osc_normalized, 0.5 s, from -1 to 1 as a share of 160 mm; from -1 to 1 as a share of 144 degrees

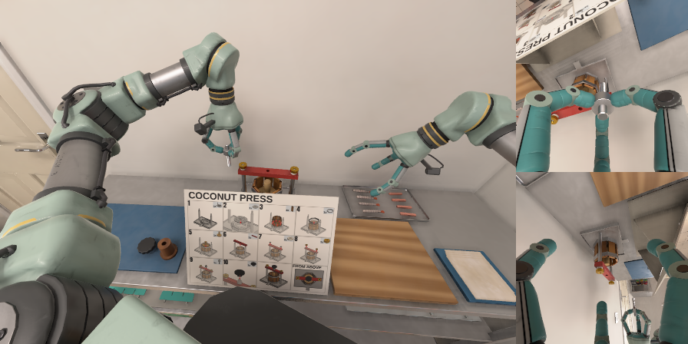R 630 -63 284, 0 56 -83, -86 42 28, 130, tips 0 -73 147, 63 36 147, -63 36 147. L 480 317 325, -1 0 -100, -46 89 1, 22, tips 0 20 131, 16 -9 131, -16 -9 132. Base. Head 26 40. Camera 104 39 641, 69 33 -65, 44 -90 0

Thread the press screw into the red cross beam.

[0.001, -0.004, 0.001, 0.000, 0.000, 0.000, -0.82, 0.000, 0.000, 0.000, 0.000, 0.000, 0.000, 0.000, 0.000, 0.000, 0.622, -0.365, -0.203, 0.002, -0.001, 0.215, 0.90, 0.000, 0.000, 0.000, 0.000, 0.000, 0.000, 0.000, 0.000, 0.000, 0.000, 0.000, 0.000, 0.000, 0.000]
